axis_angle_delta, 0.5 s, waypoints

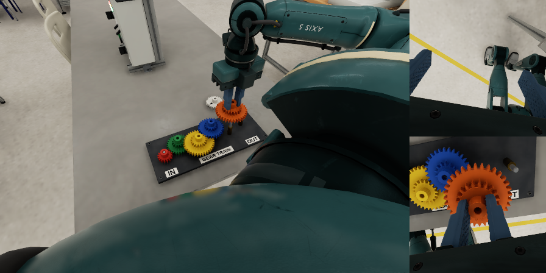R 280 -385 143, 1 0 -100, -34 -94 -1, 21. L 376 347 339, 0 0 -100, 0 -100 0, 110. Base. Head -48 52. Camera 80 -56 473, 42 -46 -78, -74 -68 0

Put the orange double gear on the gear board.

right position: -0.5 -0.2 -3.0; rotation: -0.06 0.99 0.15 0.2; gripper: 1.7
left position: 0.0 0.0 0.0
base: 0.0 0.0 0.0
